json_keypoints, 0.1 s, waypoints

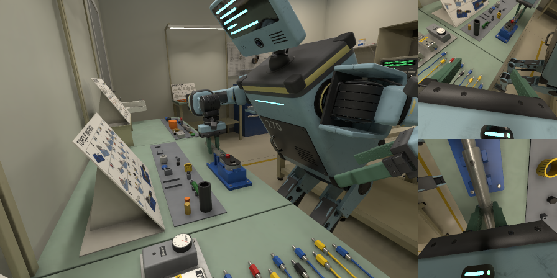R 329 -181 53, -4 -1 -100, 100 0 -4, 24. L 274 405 195, 34 -75 -58, -91 -41 0, 110. Base. Camera 631 651 368, -31 -91 -28, -94 34 -6
{"right": {"points": [334.0, -180.2, 172.5, 307.6, -180.9, 53.4, 351.2, -180.7, 51.8]}, "left": {"points": [234.0, 494.9, 264.1, 215.0, 378.9, 194.8, 333.7, 432.0, 195.3]}, "base": [0.0, 0.0, 0.000]}

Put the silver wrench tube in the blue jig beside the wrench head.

{"right": {"points": [332.2, -167.6, 174.3, 319.0, -167.6, 54.6, 339.0, -167.5, 54.1]}, "left": {"points": [234.7, 495.2, 264.7, 215.3, 378.9, 196.1, 333.9, 432.0, 195.6]}, "base": [-0.4, 0.4, 0.000]}
